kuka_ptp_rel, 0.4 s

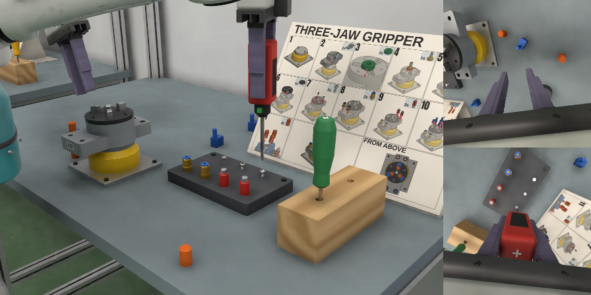R joints 101 28 -90 78 98 -98 102, 532 -157 191, 0 0 -100, 78 62 0, 42. L joints 79 88 -76 131 103 -76 56, 336 277 128, 9 -33 -94, -24 91 -34, 36. Torso joints 381. Base. Camera 53 -853 414, 46 81 -37, 86 -50 -3

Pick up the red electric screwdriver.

R: PTP_REL {A1 -0.57, A2 0.17, A3 -0.14, A4 0.33, A5 -0.40, A6 0.53, A7 0.09}
R: GRIP(31.8)
